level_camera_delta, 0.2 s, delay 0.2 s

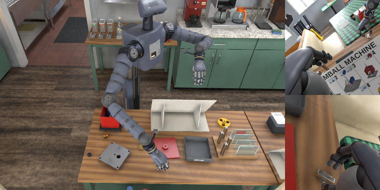R 120 1178 727, 0 100 0, 85 0 -52, 35, tips 15 22 125, 23 72 125, 6 72 125, -10 40 66, -21 39 60. L 361 881 1182, -7 96 -26, 6 26 96, 96, tips 15 12 123, 21 -106 124, 4 -106 125, -13 -107 122, -28 -104 102. Base. Camera 2000, 1 65 76, 100 -1 0

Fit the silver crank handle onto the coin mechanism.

R501515500500500500501t500500500i500500501m500500500r500500500l500500500 L500500500 B500500500
